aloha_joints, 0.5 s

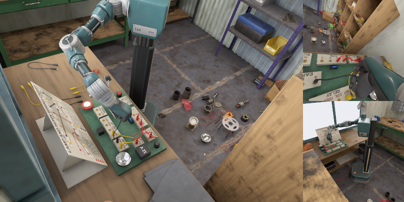R joints 66 24 -71 74 97 -69 -56, 564 31 909, 0 0 -100, -12 99 0, 0, tips 18 40 106, 19 50 107, 7 45 65, -10 42 57, -22 41 52. Torso joints 723. Base. Camera 1211 182 1791, -67 -3 -74, -19 97 14
[1.156, 0.422, -1.240, 1.298, 1.688, -1.212, -0.971, 0.00, 0.018, 0.040, 0.106, 0.019, 0.050, 0.107, 0.007, 0.045, 0.065, -0.010, 0.042, 0.057, -0.022, 0.041, 0.052, 0.723, 0.000, 0.000, 0.000]

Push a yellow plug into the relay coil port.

[1.143, 0.406, -1.248, 1.301, 1.678, -1.205, -0.988, 0.00, 0.017, 0.043, 0.104, 0.020, 0.046, 0.105, 0.007, 0.045, 0.065, -0.011, 0.042, 0.058, -0.021, 0.041, 0.053, 0.723, 0.000, 0.000, 0.000]
